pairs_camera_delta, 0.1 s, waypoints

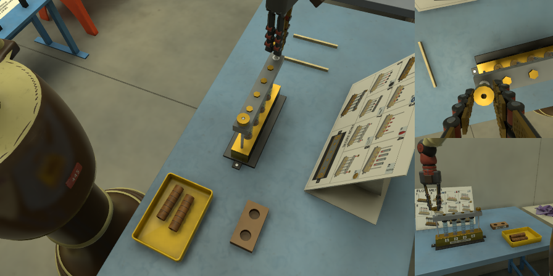R 187 -253 852, 7 51 86, -61 70 -37, 29. Camera 1668, -7 -51 -86

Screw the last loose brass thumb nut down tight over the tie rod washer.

position x=+0 y=+0 z=+0 rotation rx=+0.0 ry=+0.5 rz=+0.3 grip=-6
